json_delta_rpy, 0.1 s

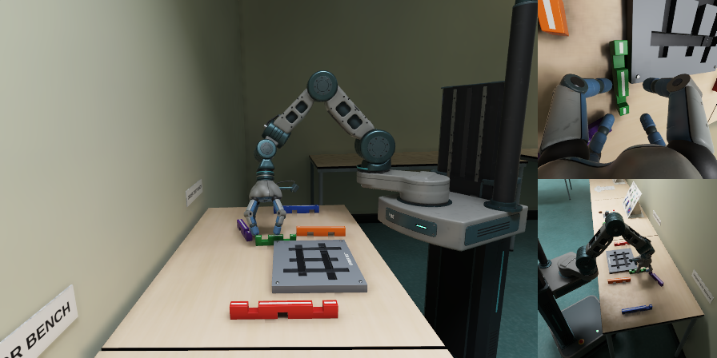R 514 -204 49, 17 34 -92, 92 27 27, 74, tips 0 -47 157, 47 0 157, 0 47 157, -47 0 157. Base. Camera 896 685 409, -40 -89 -20, -91 41 -3

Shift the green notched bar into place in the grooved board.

{"arm": {"position": {"x": -0.8, "y": -1.9, "z": 8.6}, "rotation": {"roll": -2.6, "pitch": 1.3, "yaw": 0.0}, "grip": 0.47}}
